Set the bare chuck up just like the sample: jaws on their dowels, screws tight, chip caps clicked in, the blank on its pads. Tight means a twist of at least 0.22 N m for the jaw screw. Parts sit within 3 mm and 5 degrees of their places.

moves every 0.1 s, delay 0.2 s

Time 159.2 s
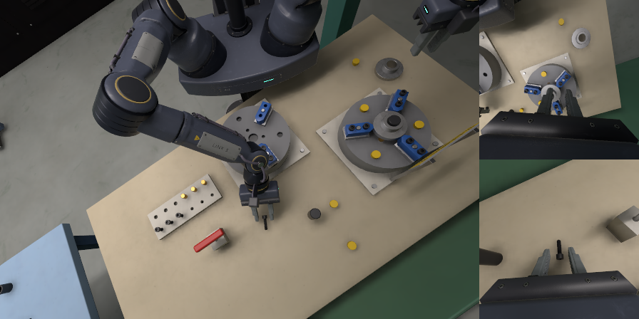C571 R488686255506577436400500491035e433583302 L583621345499600500599501514024e551526407

hold
hold
R499499501
hold
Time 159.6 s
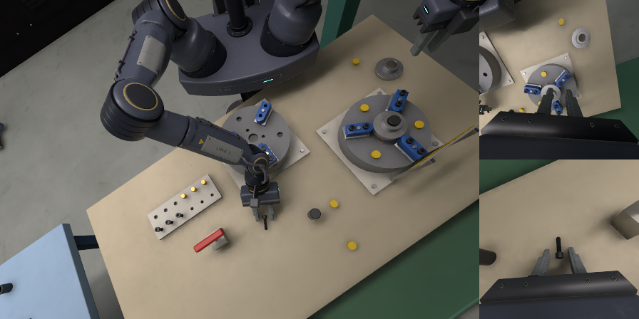C571 R488689255506576436400500491035e434585302 L583621345499600500599501514024e551526407

R499499501500500500464
hold
hold
hold
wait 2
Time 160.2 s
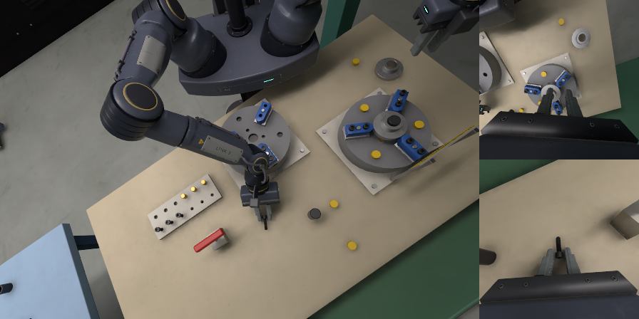C571 R488689255506577436400500491015e434585302 L583621345499600500599501514024e551526407

R499497501
R499488501
R499476501
R499466501500503497500
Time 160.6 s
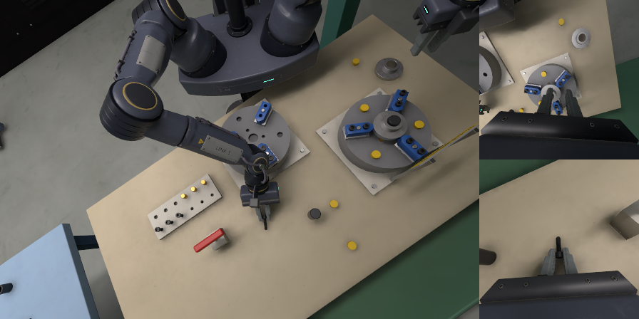C571 R488687256506577436400500491015e433583302 L583621345499600500599501514024e551526407

R497461501501508491500e483475508
R487462502503518481500e465479507
R474463503505528471500e449482509
R465465504506533465500
